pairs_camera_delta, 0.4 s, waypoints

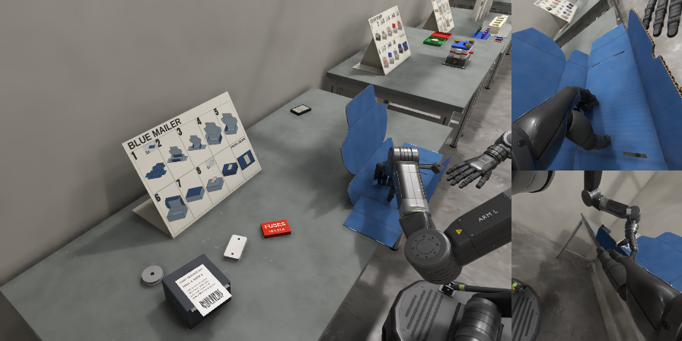R 723 71 1221, -37 85 37, -79 -7 -61, 30, tips 55 104 74, 27 144 97, 4 153 102, -18 145 98, -41 122 85. L 440 65 1177, -1 80 60, -22 59 -78, 65, tips 15 -7 124, 21 -87 125, 4 -88 125, -12 -88 122, -27 -88 110. Base. Camera 1550, 1 -80 -60

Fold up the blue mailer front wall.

R: position x=+33 y=-6 z=+20 rotation rx=-0.1 ry=+0.1 rz=-0.2 grip=+1 thumb thumb_x=+1 thumb_y=+0 thumb_z=+0 index index_x=+0 index_y=+0 index_z=+0 middle middle_x=+0 middle_y=+0 middle_z=+0 ring ring_x=+0 ring_y=-1 ring_z=-1 little little_x=+0 little_y=+1 little_z=+0 | L: position x=+3 y=+13 z=+5 rotation rx=-2.2 ry=+0.4 rz=-0.2 grip=-3 thumb thumb_x=+1 thumb_y=-3 thumb_z=+0 index index_x=+0 index_y=-1 index_z=+0 middle middle_x=+1 middle_y=+1 middle_z=+3 ring ring_x=+0 ring_y=+1 ring_z=+0 little little_x=+0 little_y=-2 little_z=+0 | base forward=+0 left=+0 turn_left=+0.0
